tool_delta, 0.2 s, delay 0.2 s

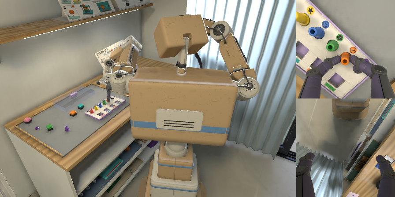R 244 520 1184, 0 100 0, -99 0 14, 126, tips 0 -74 146, 0 74 147. L -296 780 1225, -17 98 -6, -22 2 98, 15, tips 0 15 146, 0 -16 146. Base. Camera 1600, -1 54 84, 100 2 0

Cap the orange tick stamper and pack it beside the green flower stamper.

R500500500 L501500501500500500515t500510501i500494500 B500500500
